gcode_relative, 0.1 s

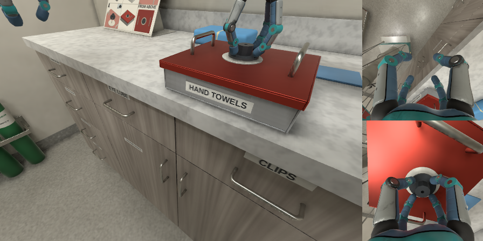R 493 -127 85, 0 0 -100, 49 -87 0, 44, tips 0 -28 123, 29 0 123, 0 29 123, -28 0 123. L 459 269 140, 0 0 -100, 72 69 0, 60, tips 0 37 123, 37 0 123, 0 -37 123, -37 0 123. Base. Head 0 39. Camera 162 0 164, 78 0 -63, 0 -100 0

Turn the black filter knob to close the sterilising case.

T1 G91 G1 X-0.1 Y-0.1 Z0.4 A0.0 B0.0 C11.1 S43.2
T2 G91 G1 X0.0 Y0.0 Z0.5 A0.0 B0.0 C0.0 S60.1
